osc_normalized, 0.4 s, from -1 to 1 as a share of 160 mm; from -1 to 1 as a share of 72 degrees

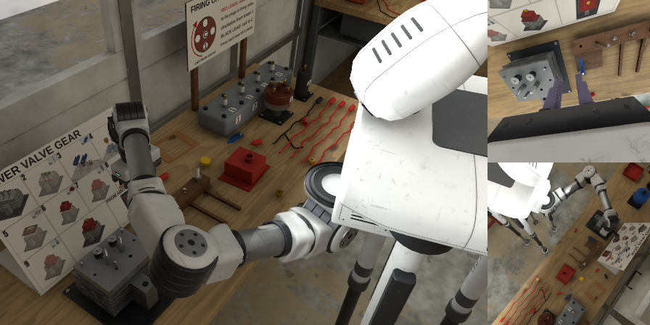R 683 0 197, 0 1 -100, -29 -96 -1, 26. Base. Camera 256 667 957, 20 -74 -64, -95 -30 5

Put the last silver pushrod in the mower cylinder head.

[0.026, -0.524, -0.134, 0.000, 0.000, 0.000, 0.52, 0.000, 0.000, 0.000]
